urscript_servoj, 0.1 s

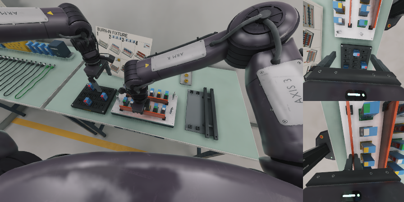R joints 108 -5 -116 95 -61 15 109, 395 77 79, 1 0 -100, 99 -16 1, 5. L joints 127 45 -133 97 -72 24 38, 508 284 178, 0 -1 -100, -99 16 0, 110. Torso joints 756. Base. Camera 126 7 603, 54 4 -84, 7 -100 0
servoj([1.8857, -0.0815, -2.0260, 1.6604, -1.0668, 0.2612, 1.9024]) # right
rq_move(243) # right
servoj([2.2166, 0.7778, -2.3132, 1.6982, -1.2548, 0.4113, 0.6575]) # left
rq_move(1) # left
set_torso([0.756])
set_base([0.000, 0.000, 0.0000])

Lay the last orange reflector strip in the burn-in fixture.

servoj([1.8797, -0.0812, -2.0299, 1.6579, -1.0625, 0.2572, 1.9001]) # right
rq_move(255) # right
